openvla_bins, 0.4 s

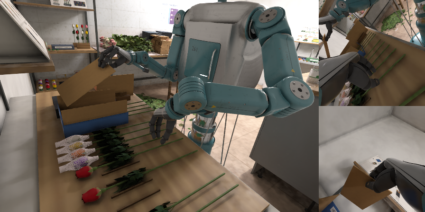R -217 -156 678, -62 68 -40, -14 -59 -79, 0, tips 15 38 124, 21 51 125, 5 51 125. L 2 107 591, -19 91 36, 53 40 -75, 21, tips 15 -29 124, 21 -65 125, 4 -65 125. Base. Camera 1219, 7 -90 -43

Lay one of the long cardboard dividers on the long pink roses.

117 165 140 126 147 113 1 128 128 128 128 128 128 128 128 128 128 128 128 128 128 128 56 128 128 128 128 128 128 128 128 128 128 128 128
